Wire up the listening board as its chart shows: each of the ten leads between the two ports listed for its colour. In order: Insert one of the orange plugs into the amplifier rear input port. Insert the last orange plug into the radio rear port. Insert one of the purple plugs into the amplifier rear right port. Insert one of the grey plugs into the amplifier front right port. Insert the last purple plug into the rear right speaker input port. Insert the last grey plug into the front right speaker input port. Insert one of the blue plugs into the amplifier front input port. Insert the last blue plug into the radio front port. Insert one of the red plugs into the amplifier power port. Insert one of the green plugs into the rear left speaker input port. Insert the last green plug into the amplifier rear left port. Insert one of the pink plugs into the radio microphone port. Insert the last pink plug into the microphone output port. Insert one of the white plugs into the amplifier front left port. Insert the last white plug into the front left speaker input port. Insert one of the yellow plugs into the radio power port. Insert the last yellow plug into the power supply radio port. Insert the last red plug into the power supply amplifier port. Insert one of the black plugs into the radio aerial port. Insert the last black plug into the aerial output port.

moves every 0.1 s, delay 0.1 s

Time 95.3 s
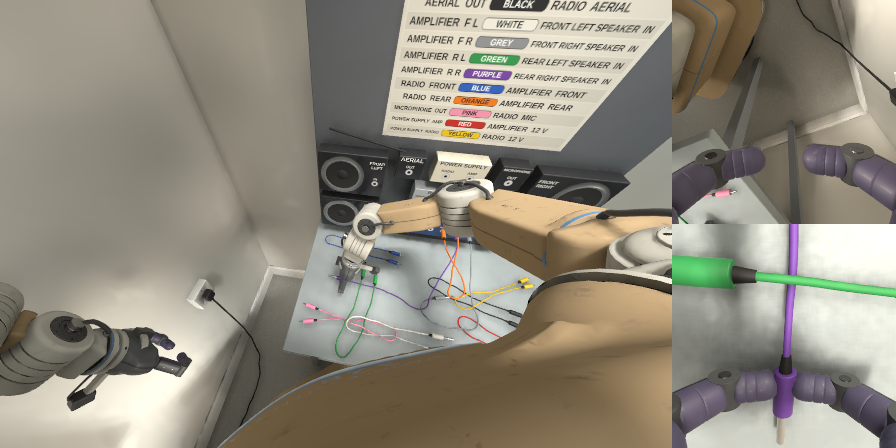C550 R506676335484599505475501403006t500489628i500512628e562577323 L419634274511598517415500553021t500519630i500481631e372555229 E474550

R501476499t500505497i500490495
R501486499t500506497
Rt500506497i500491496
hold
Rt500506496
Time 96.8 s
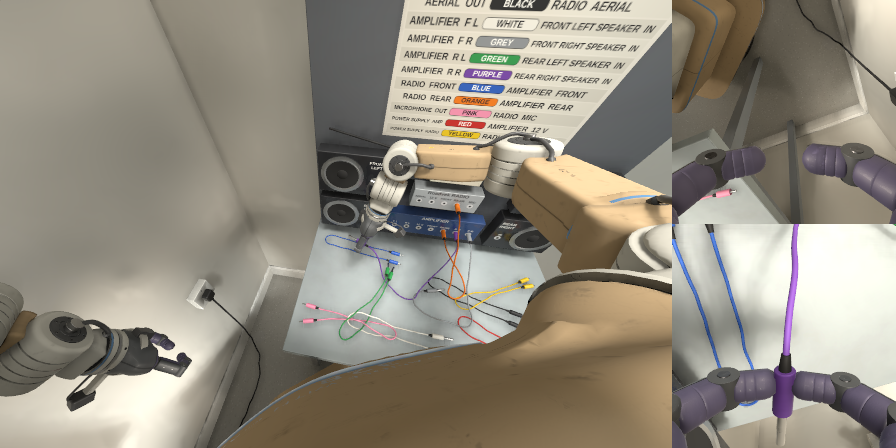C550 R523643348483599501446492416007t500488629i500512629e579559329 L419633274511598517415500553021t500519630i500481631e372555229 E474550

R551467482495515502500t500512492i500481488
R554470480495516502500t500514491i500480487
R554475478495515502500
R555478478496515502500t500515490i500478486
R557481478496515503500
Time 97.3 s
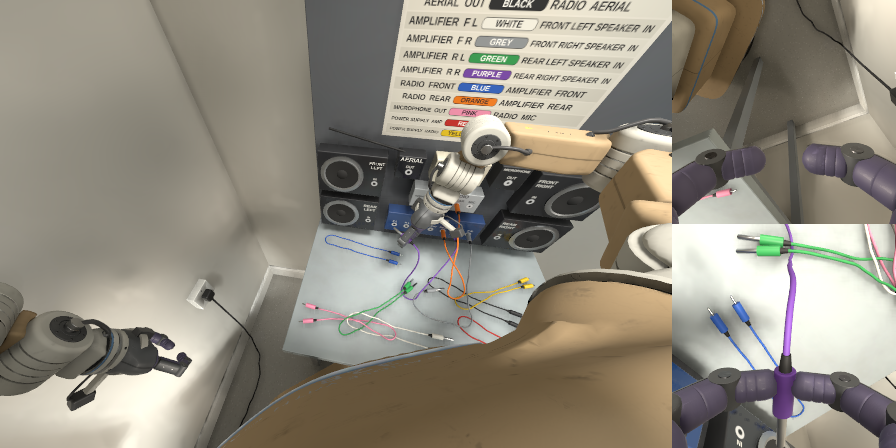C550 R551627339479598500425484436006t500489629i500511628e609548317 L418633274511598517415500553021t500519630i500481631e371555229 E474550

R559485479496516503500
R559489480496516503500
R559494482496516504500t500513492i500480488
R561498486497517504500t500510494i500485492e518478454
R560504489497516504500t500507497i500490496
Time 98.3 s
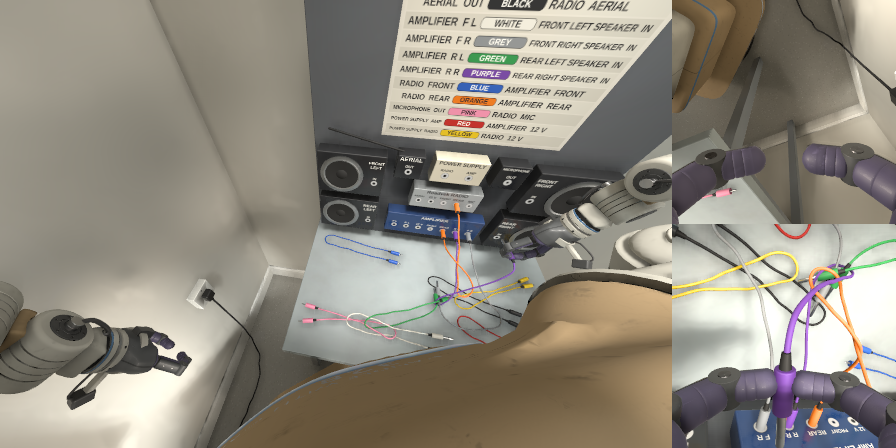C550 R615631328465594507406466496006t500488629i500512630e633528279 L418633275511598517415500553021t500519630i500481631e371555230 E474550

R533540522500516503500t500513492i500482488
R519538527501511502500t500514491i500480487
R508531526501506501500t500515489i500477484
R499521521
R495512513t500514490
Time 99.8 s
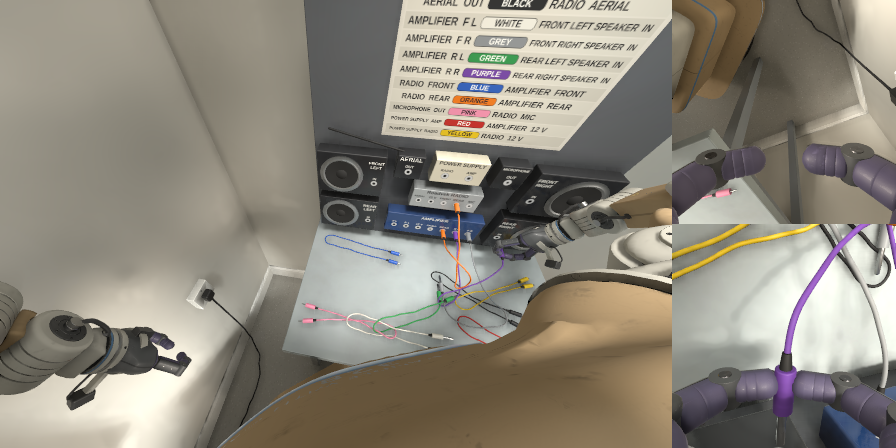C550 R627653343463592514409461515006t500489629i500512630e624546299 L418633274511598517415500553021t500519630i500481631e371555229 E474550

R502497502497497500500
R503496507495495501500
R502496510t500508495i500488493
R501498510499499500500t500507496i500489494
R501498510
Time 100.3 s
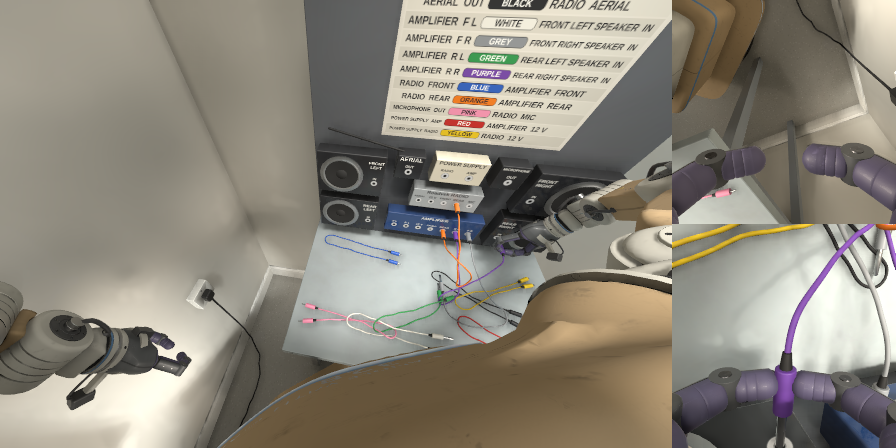C550 R628652347461592508409461513006t500489629i500512630e621550303 L418633274511598517415500553021t500519630i500481631e371555229 E474550

R502498511502500500500
R502498511504501499500
R501498510504502499500t500505497i500491496
R501498507t500502499i500497499
R500497504502501500500t500499500i500501500
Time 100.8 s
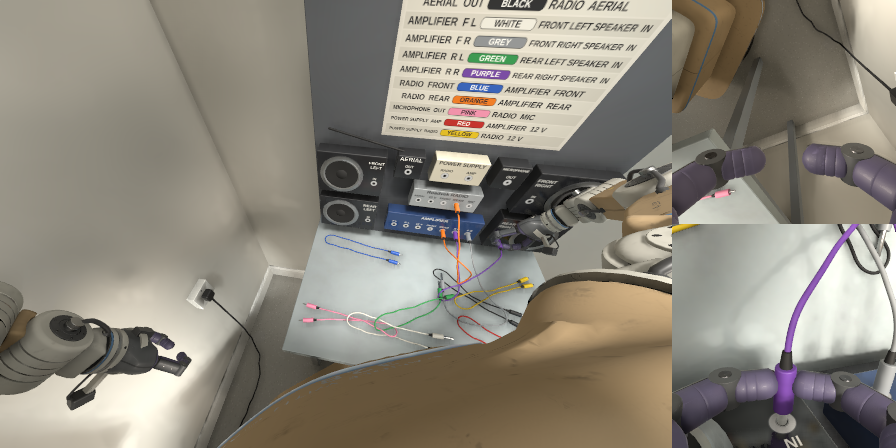C550 R629652353462592512409461513006t500489629i500512630e618554306 L418633274511598517415500553021t500519630i500481631e371555230 E474550

R500498501t500497500i500503500
hold
hold
R499498497
R497499490
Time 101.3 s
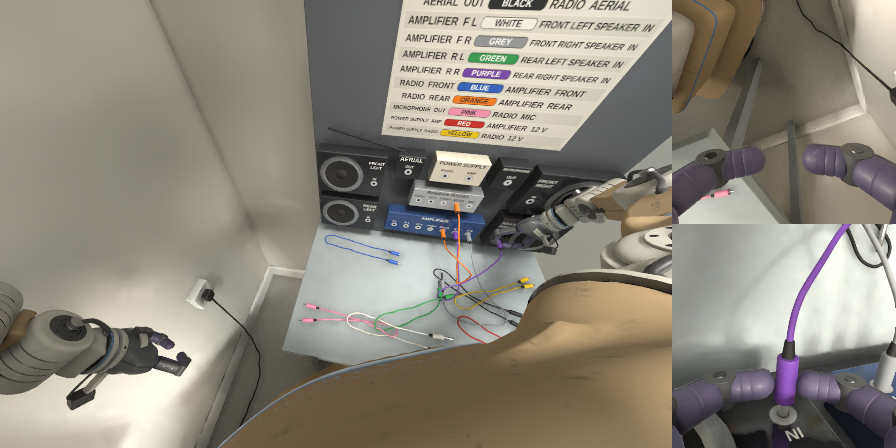C550 R630652353462592513409461513012t500486629i500515630e618555305 L418633274510598517415500553021t500519630i500481631e371555229 E474550

R495501484
R496501487
R498499496
Rt500499500i500499500
hold
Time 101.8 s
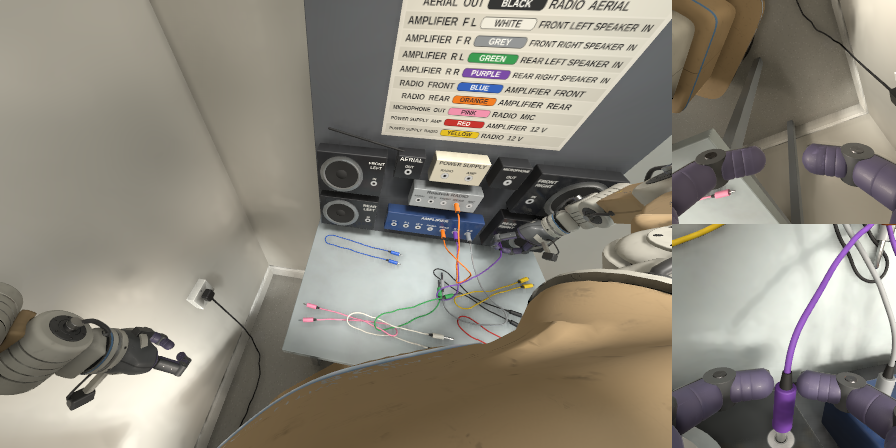C550 R628653349462592513409461513012t500486629i500515630e621551303 L418633274510598517415500553021t500519630i500481631e371555229 E474550

Ri500500501
Rt500505501i500496501
Rt500505501i500495500
Ri500497500
Rt500502498i500494496
Rt500507494i500485490
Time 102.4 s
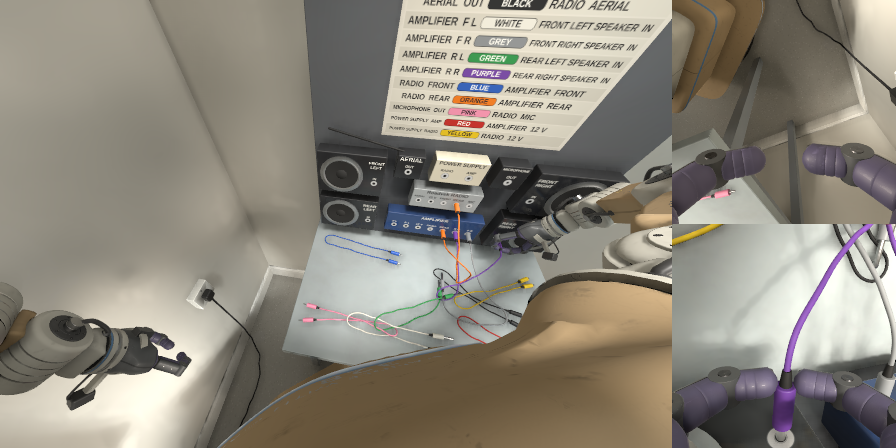C550 R628653349462592513409461513009t500488631i500514632e620551303 L418633274510598517415500553021t500519630i500481631e371555229 E474550

Rt500513490i500477483
R500498501t500514490i500477483
R501497504t500514491i500477485
R501497509
R502497512
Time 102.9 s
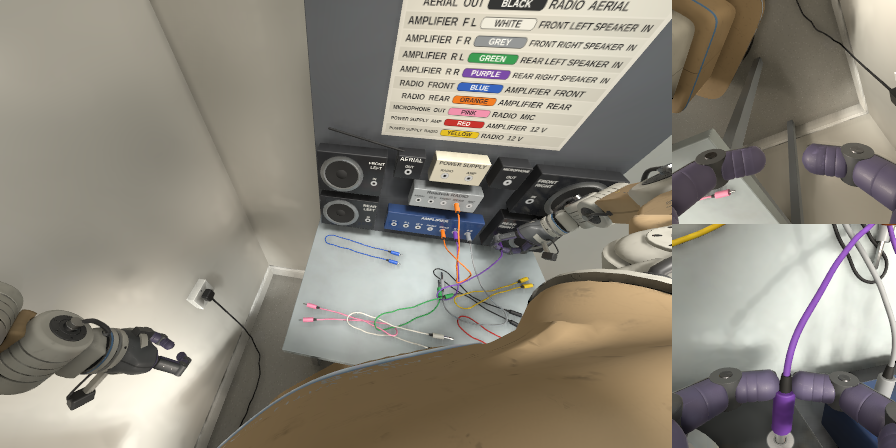C550 R628653350462592513409460513005t500489628i500511629e620552304 L418633274511598517415500553021t500519630i500481631e371555230 E474550

R502497512
hold
hold
hold
hold
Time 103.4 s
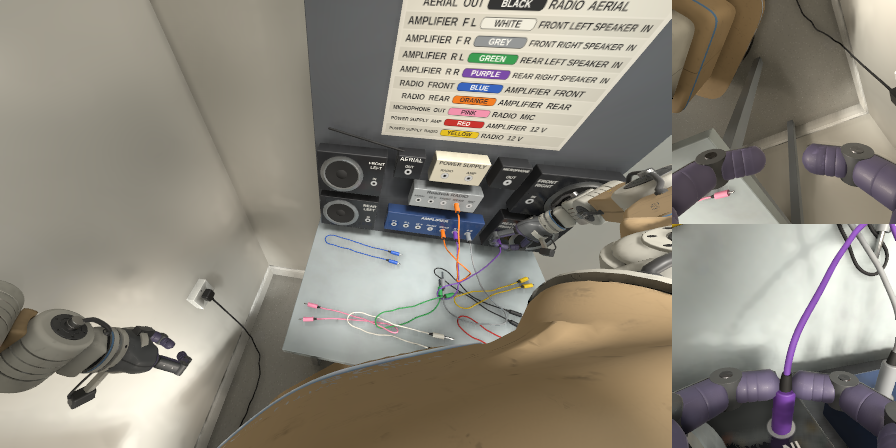C550 R629653352462592513409460513005t500489628i500511630e618555305 L418633275511598517415500553021t500519630i500481631e371555230 E474550

hold
hold
hold
hold
hold
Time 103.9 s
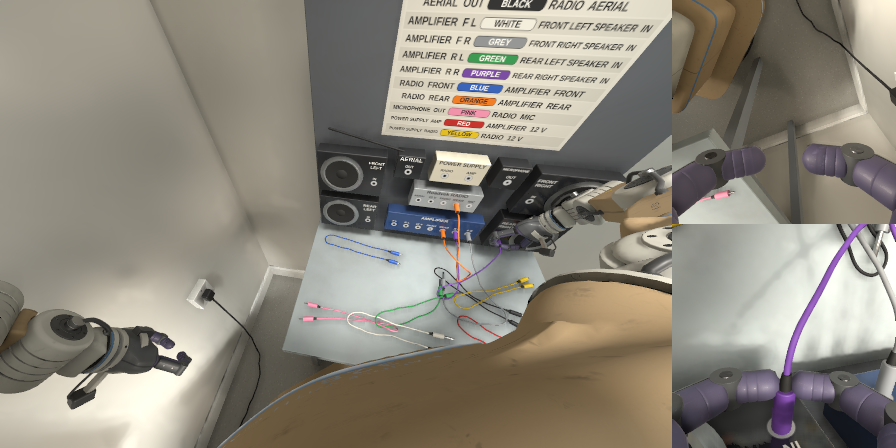C550 R629653353462592513409460513005t500489628i500511630e618555305 L418633275511598517415500553021t500519630i500481631e371555230 E474550

R500497501t500509495i500484491
R500497497t500502499i500495498
R501492489t500498500i500501500
R502485480500499500500t500499500
R504475470500495498500t500497500i500504500
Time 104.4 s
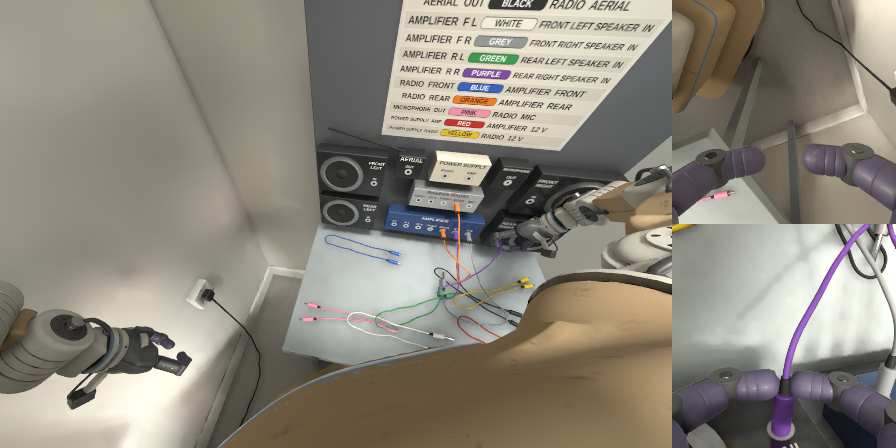C550 R629652350462592513409461513004t500489629i500510630e620552303 L418633274510598517415500553021t500519630i500481631e371555229 E474550

R502467463500490498500t500494501i500507501
R490464456499485497500t500494501e521472461
R477465453498481496500
R466470455499478495500i500502500
R456478459500477495500t500499500
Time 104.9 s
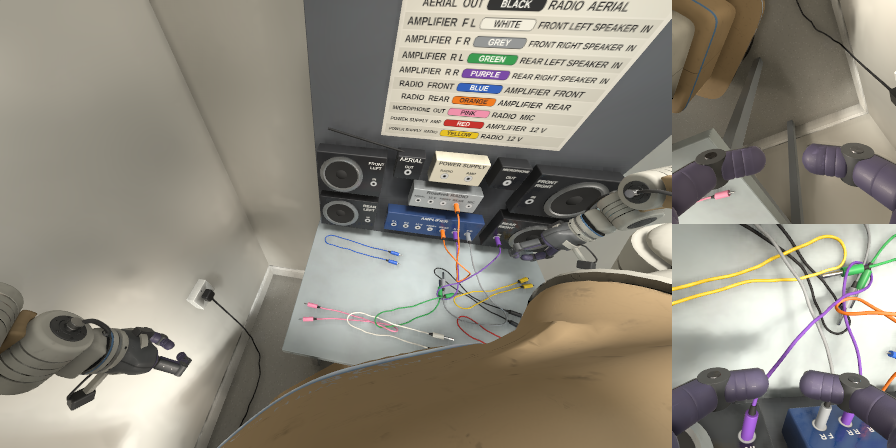C550 R625637331466594506406466494018t500482630i500517630e631535284 L418633274510598517415500553021t500519630i500481631e371555229 E474550

R449485464500476495500
R445492469500476495500
R442499473501475495500e499503508
R440505477502475496500e496511522
R440511482503474496500e491517538
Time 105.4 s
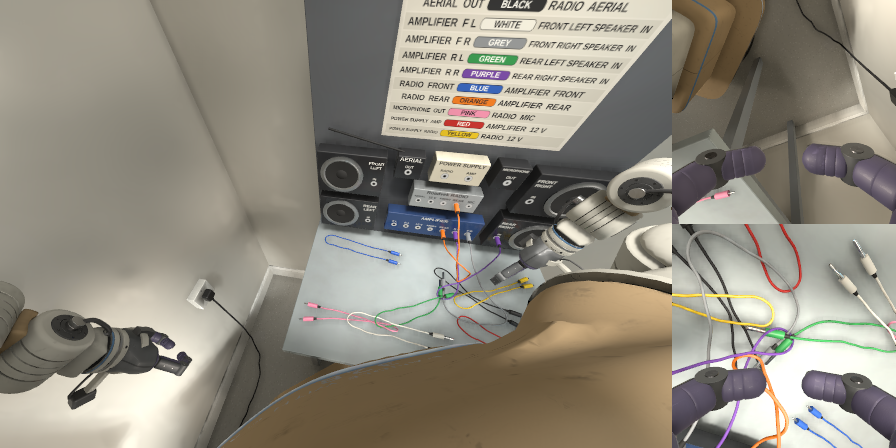C550 R595632311478597495417478448020t500481630i500518630e633531279 L418634275511598517415500553021t500519630i500481631e371555230 E474550

R441517486504474496500e483525552
R442523489505473496500e472532561
R445528492505473496500
R448534495506473497500
R455540498506473498500
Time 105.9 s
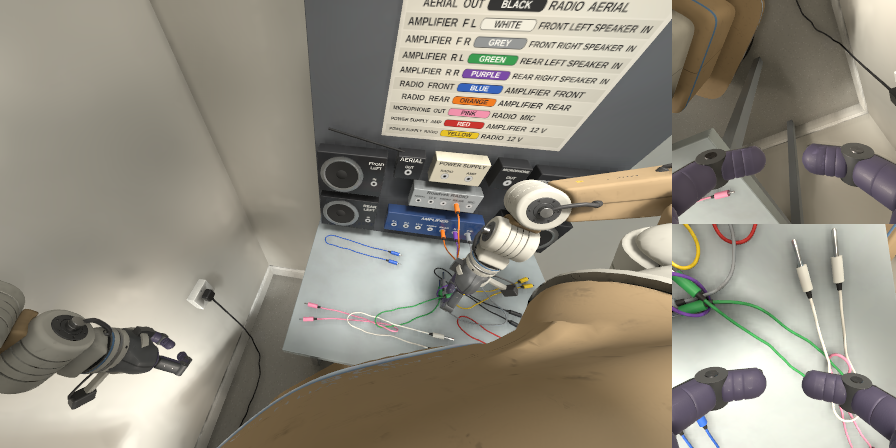C550 R567643306488599494448489415020t500481630i500518630e621545305 L418634275510598517415500553021t500519630i500481631e371555230 E474550

R465543499506475498500
R475542500506479499500e463532516
R486534500505485500500
R495523500503491500500
R499511500
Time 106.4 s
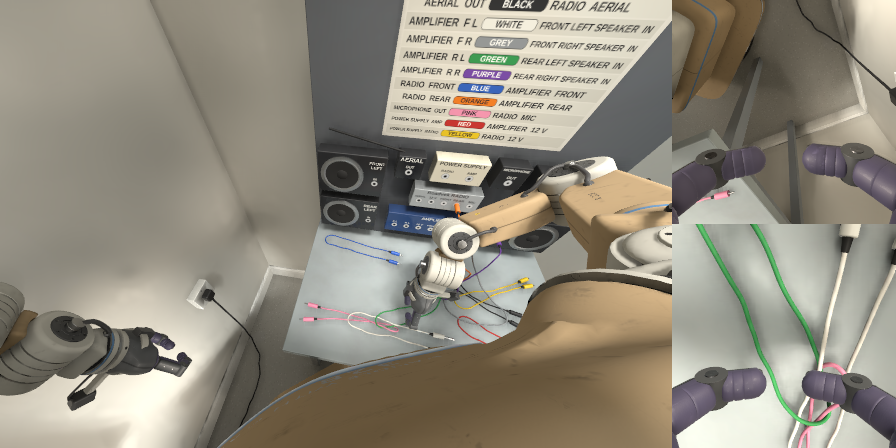C550 R550665306493600500487499401020t500481630i500518630e600564318 L418634274511598517415500553021t500519630i500481631e372555229 E474550

R501502500501499500500
hold
hold
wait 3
R501499499
hold
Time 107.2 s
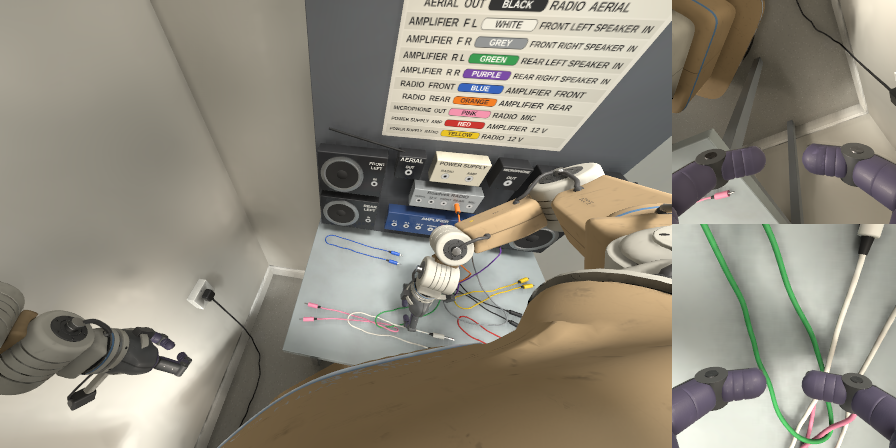C550 R550668306493600501491500400020t500481630i500518630e599566318 L418634274511598517415500553021t500519630i500481631e371555229 E474550

hold
hold
R492504499t500505500i500495500
R485511499
R489515499i500495500
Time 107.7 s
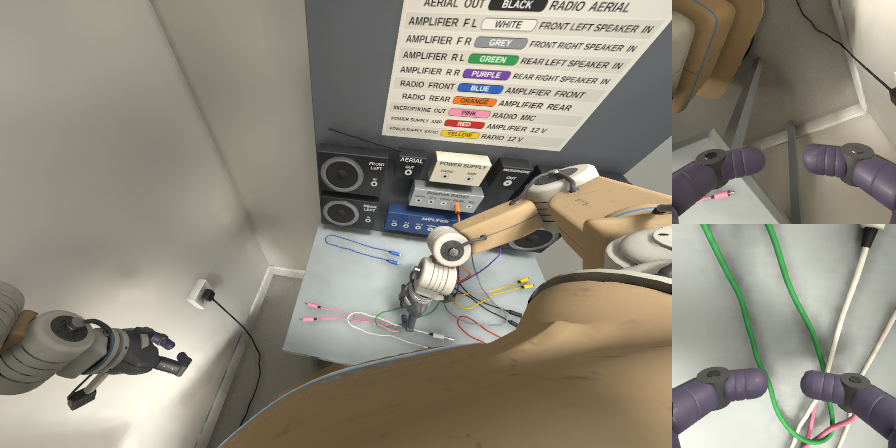C550 R548670306493600501491500400015t500484630i500516630e597567318 L418633274511598517415500553021t500519630i500481631e371555230 E474550

R496516499t500503500i500495500
R500514499i500495500
R500509499t500503500i500495500
R492503501t500503500i500495500
R483501503t500503501i500495500
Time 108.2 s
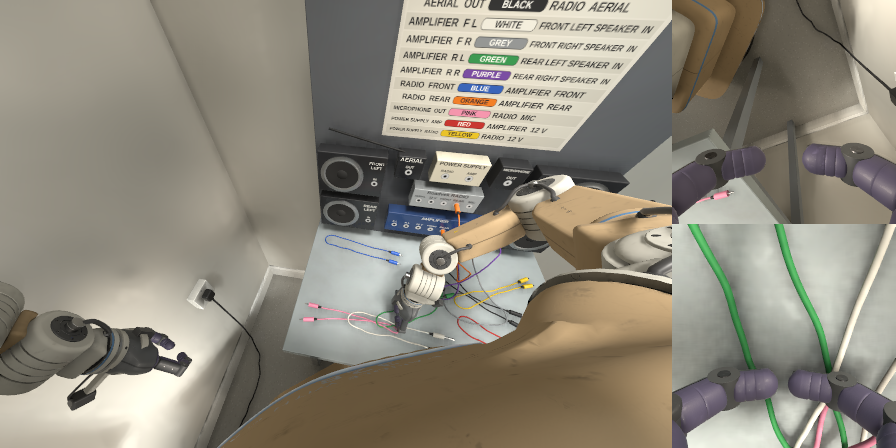C550 R546677306494600501491500400005t500489629i500510631e593572318 L418633274511598517415500553021t500519630i500481631e371555230 E474550

R472501505t500497501i500495500
R463500507i500496501
R459500509i500495500
R460500509i500495500
R459500508t500505499i500492495
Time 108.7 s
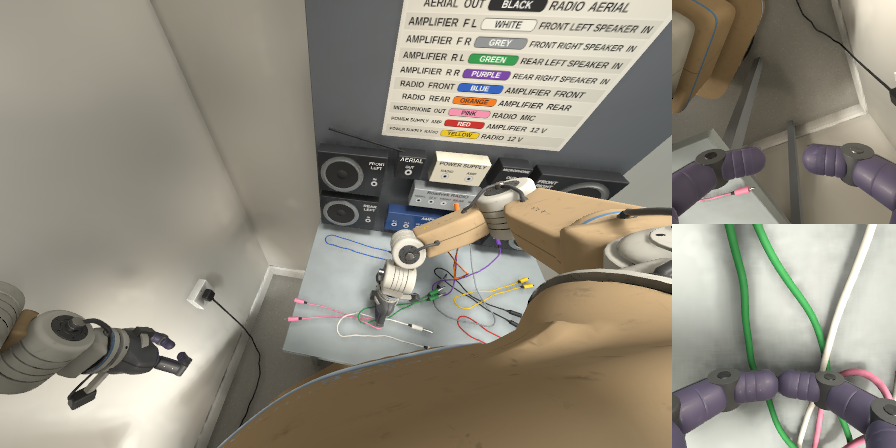C550 R529677310493600500491500400000t500488628i500503631e580576321 L418634274511598517415500553021t500519630i500481631e372555230 E474550

R460500508t500512495i500484488
R460500508t500516491i500479481
R461500508i500479482
R463500508t500514491
R467500507
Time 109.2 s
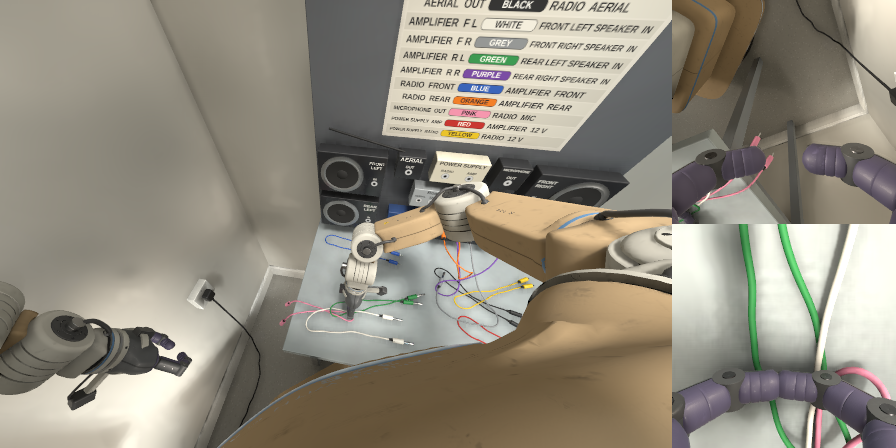C550 R509677315493600500491500400000t500491628i500501629e561578322 L418634274511598517415500553021t500519630i500481631e372555230 E474550

R475500505t500514491
R483498503
R491490502e491493503
R497480500i500479483
R501467499t500509495i500487489
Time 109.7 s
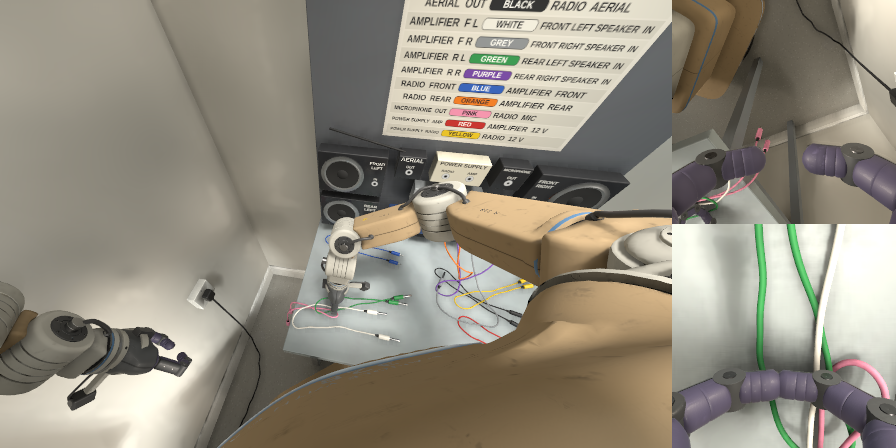C550 R499675317493600501491500400000t500491628i500502629e551577321 L419634274511598517415500553021t500519630i500481631e372555229 E474550

R501461499t500498499i500503497
R501473500t500491502i500515501
Rt500490502i500516501
hold
Ri500506501
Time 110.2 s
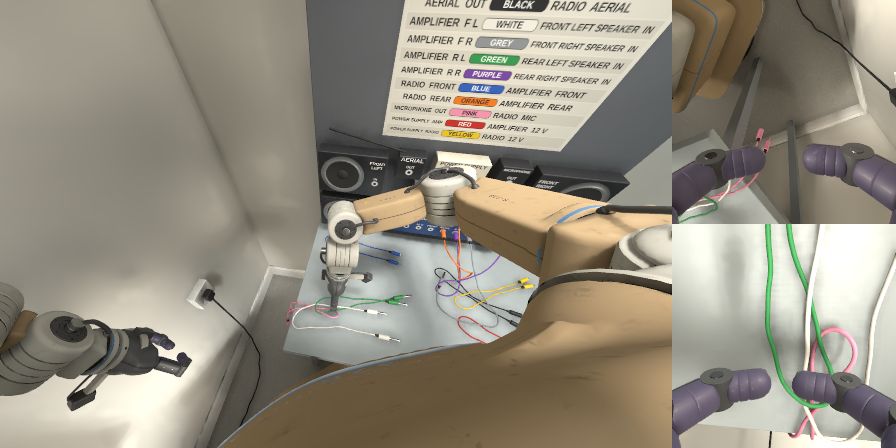C550 R499663317493600501491500400015t500483630i500515630e552571325 L419634274511598517415500553021t500519630i500481631e372555229 E474550

hold
hold
R500498493t500490500i500510500
R499498487499501500500t500484505i500522511
R497498480498501500500t500482512i500522514
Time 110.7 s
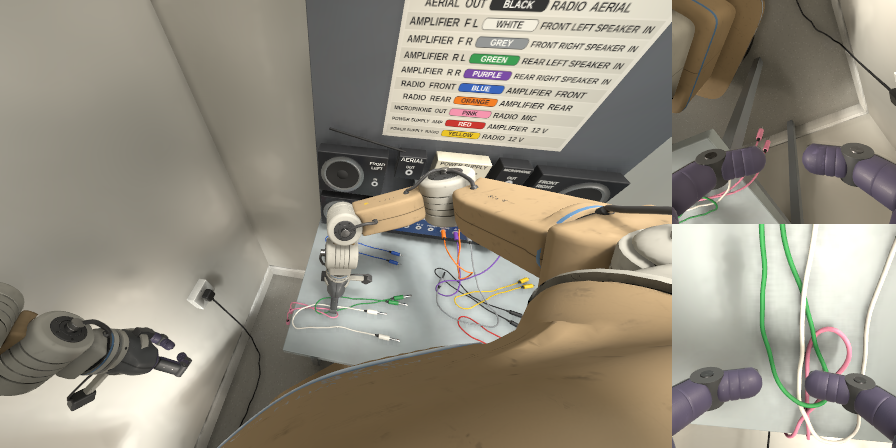C550 R499663315493600500491500400030t500476630i500523631e552572325 L419634274511598517415500553021t500519630i500481631e372555229 E474550

R497499475497502499500t500485513
R497501473496502499500
R497502473496502499500
R498503476497502499500t500498501
R497503478497501500500t500499499
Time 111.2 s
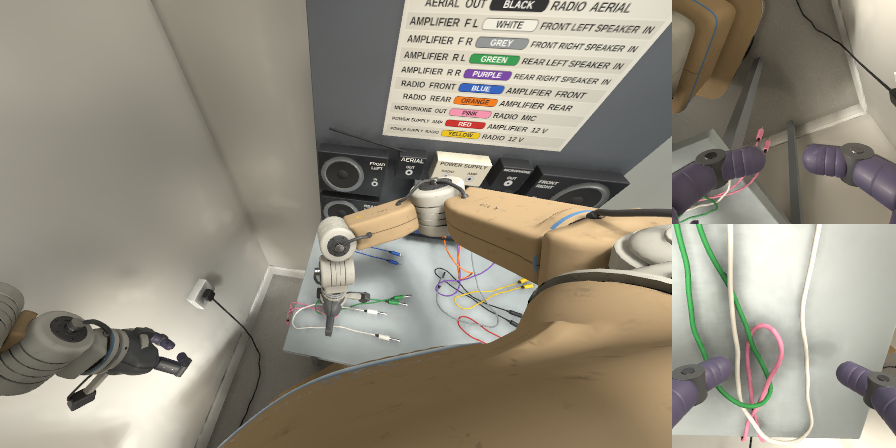C550 R497663302495600495487494401068t500458645i500542644e548575322 L419634274511598517415500553021t500519630i500481631e372555229 E474550

R498502483498501500500
R499501489
R500500494
hold
hold
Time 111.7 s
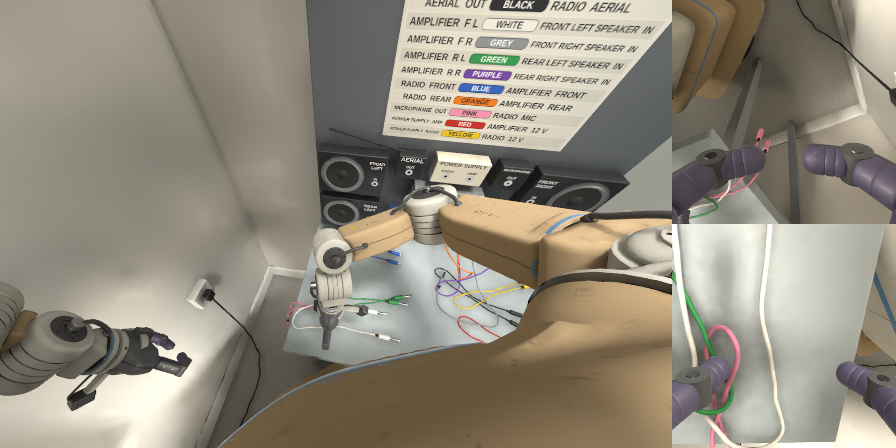C550 R496665295495600493486492401069t500457644i500542645e546578320 L419634274511598517415500553021t500519630i500481631e372555229 E474550

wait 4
R502499500
hold
hold
hold
R503508500501500499500
R503516500502500499500
R502516500
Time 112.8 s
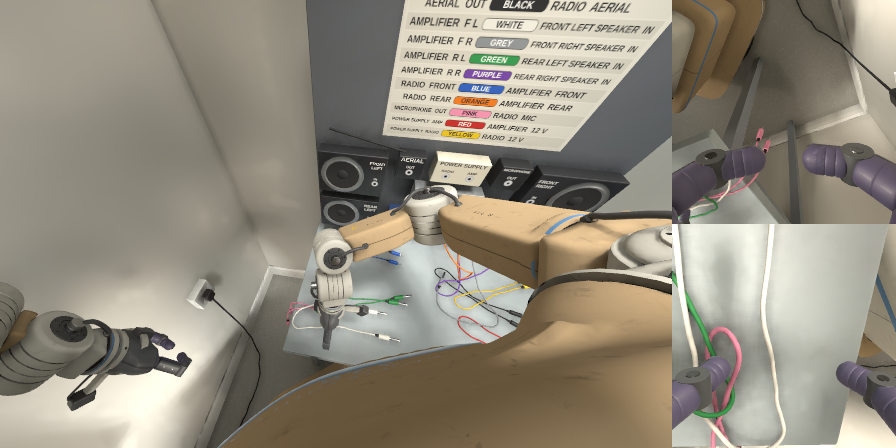C550 R497667295496600493486493401069t500457644i500542645e546578319 L419634274511598517415500553021t500519630i500481631e372555229 E474550

R502514499
R503510498
R504505498
R508502498
R515502496t500500501
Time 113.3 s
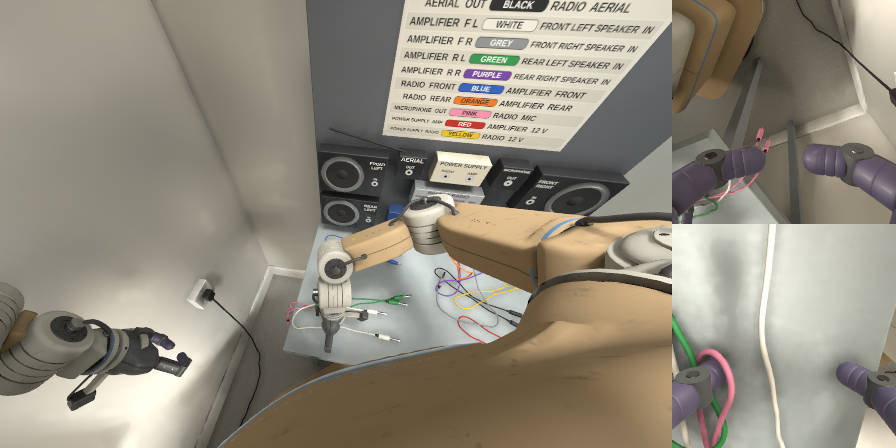C550 R497673295496600495486494401068t500457643i500542645e546582317 L419634274511598517415500553021t500519630i500481631e372555230 E474550

R522501494
R528501492
R531502492
R534502492t500500501e526499504
R535502492
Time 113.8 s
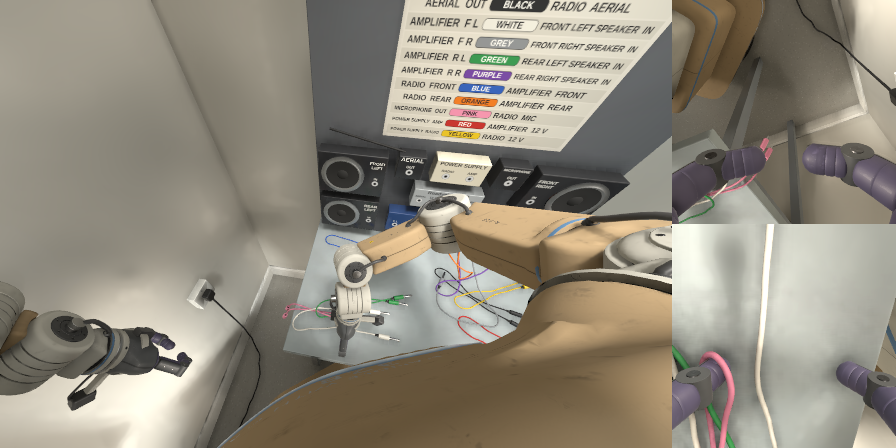C550 R508673293495600496486495401068t500457644i500542645e556582318 L419634274511598517415500553021t500519630i500481631e372555230 E474550

R536502493
R536502493
R536502492
R534502493
R535502494
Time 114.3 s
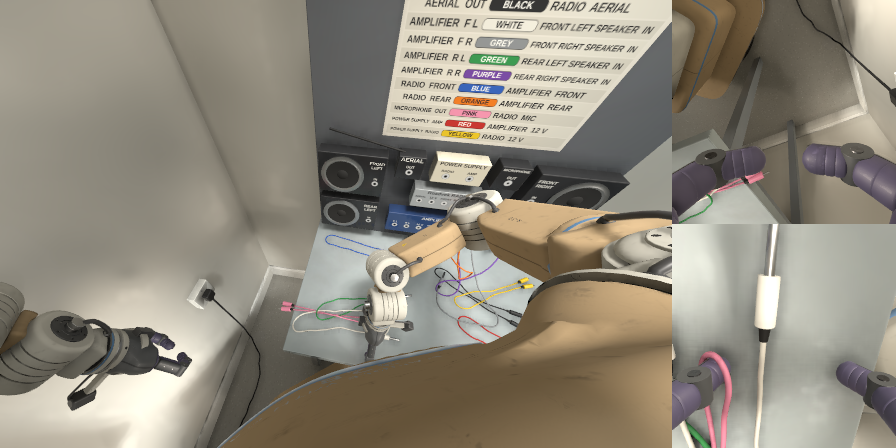C550 R524673290495600496486495401069t500457644i500542645e571581319 L419634274511598517415500553021t500519630i500481631e372555230 E474550

R532502494
R531502494
R528502494
R523502495
R515502496
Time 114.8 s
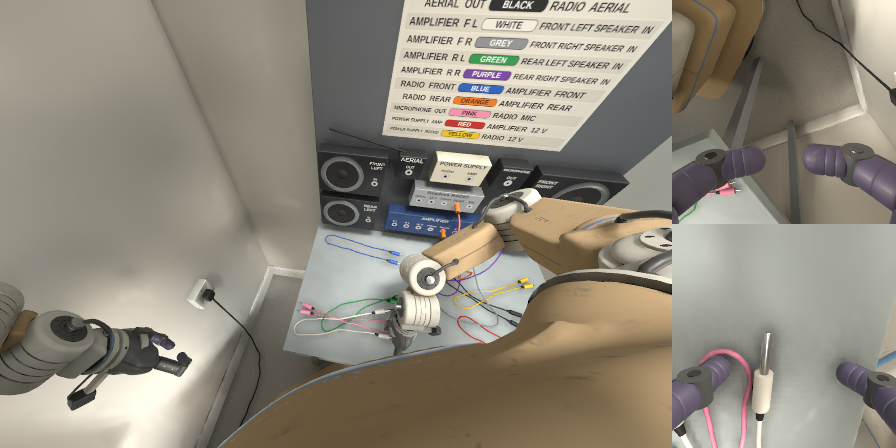C550 R540673287496600496486495401069t500457644i500542645e586579317 L419634274511598517415500553021t500519630i500481631e372555230 E474550

hold
R504502498
hold
R503500499
R502493500t500500499
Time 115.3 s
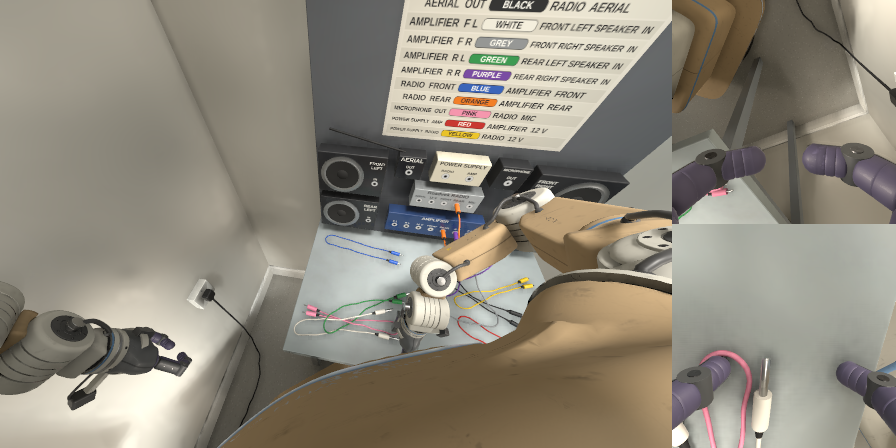C550 R543673287496600496486495401069t500457644i500542645e589578316 L419634274511598517415500553021t500519630i500481631e372555230 E474550

R502484502
R507474503
R518469503499500500500
R535475505498500500500t500500501
R549485508
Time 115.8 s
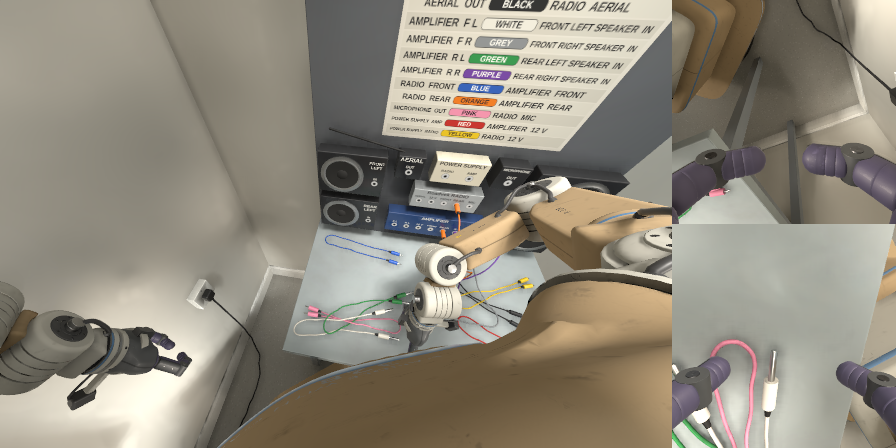C550 R547663288495600494486494401069t500457643i500542645e594571318 L418634274511598517415500553021t500519630i500481631e372555229 E474550

R557494512499500500500
R556502514499500500500
R551508516499500500500
R543511516499500500500
R530511514
